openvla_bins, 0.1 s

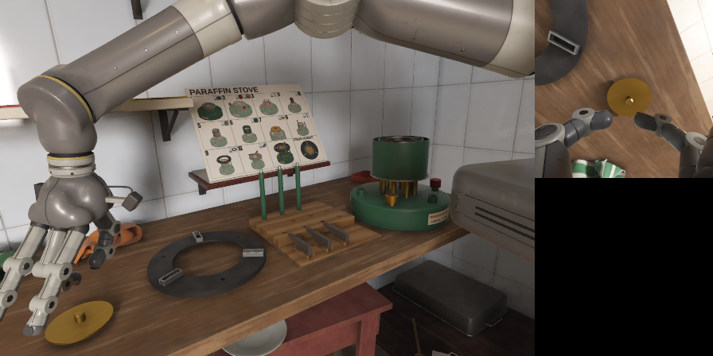R -304 160 494, -6 96 27, -13 26 -96, 28, tips 0 -27 158, 30 125 157, 0 24 160, -30 125 157. Base. Camera 355, -6 -97 -25

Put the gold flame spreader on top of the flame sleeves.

124 131 127 128 127 127 46 128 128 128 128 128 128 128 128 128 128 128 128 128 128 128
